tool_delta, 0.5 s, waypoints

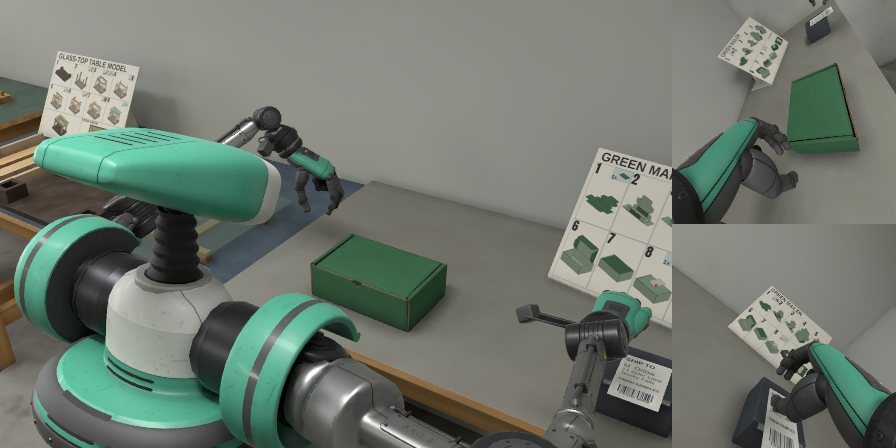R 420 679 855, 28 88 39, 49 -48 73, 29, tips 15 25 124, 24 69 125, 6 69 125, -10 40 66, -21 39 59. L -52 672 1309, 0 100 -1, -99 0 13, 33, tips 15 -23 124, 24 -71 125, 6 -71 125, -10 -40 66, -21 -39 60. Base. Camera 1629, -1 48 88, 100 2 0

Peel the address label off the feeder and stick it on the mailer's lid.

R447410483449500501501t500500500i500500500m500500499r500500500l500500500 L500500500500500500501t500500500i500500500m500500500r500500501l500500500 B500500500
